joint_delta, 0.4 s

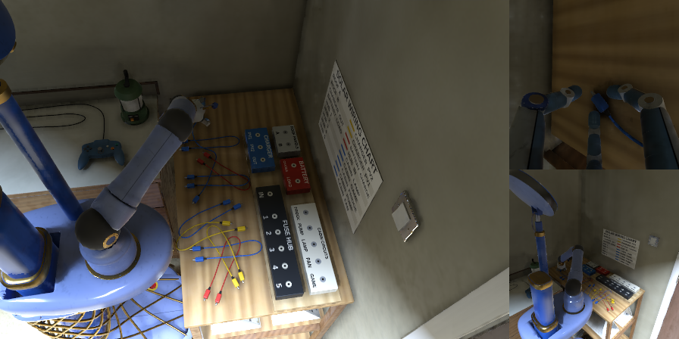R joints -41 64 37 84 -98 26 -103, 364 611 812, 30 51 -80, -40 -70 -59, 40, tips 0 -28 146, 24 14 147, -24 14 147. Torso joints 530. Base. Camera 350 -536 2098, 12 55 -83, 99 -15 4

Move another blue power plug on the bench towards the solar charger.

R500572624299830737093501t500501500i500500500m500500500 B500500500
